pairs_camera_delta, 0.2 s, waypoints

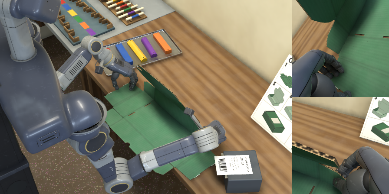R 204 136 1576, -28 34 90, 79 -45 41, 0, tips 17 40 123, 22 52 126, 6 50 125, -12 47 121, -28 48 110. L -90 -42 1805, 0 71 71, -100 2 -2, 40, tips 15 -19 125, 21 -74 126, 4 -74 126, -12 -75 122, -28 -77 109. Base. Camera 1259, -3 -71 -70

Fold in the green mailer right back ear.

R: position x=+0 y=+0 z=+1 rotation rx=+0.0 ry=-0.1 rz=+0.0 thumb thumb_x=+3 thumb_y=+35 thumb_z=-20 index index_x=-3 index_y=-23 index_z=-12 middle middle_x=-1 middle_y=-10 middle_z=-5 ring ring_x=+1 ring_y=-4 ring_z=-2 little little_x=+0 little_y=+0 little_z=+0 | L: position x=-1 y=+5 z=+5 rotation rx=-0.1 ry=-0.8 rz=+0.8 grip=+4 thumb thumb_x=+0 thumb_y=+0 thumb_z=+0 index index_x=+0 index_y=-7 index_z=+1 middle middle_x=+0 middle_y=+0 middle_z=+0 ring ring_x=+0 ring_y=+0 ring_z=+0 little little_x=+0 little_y=-1 little_z=+0 | base forward=+0 left=+0 turn_left=+0.0
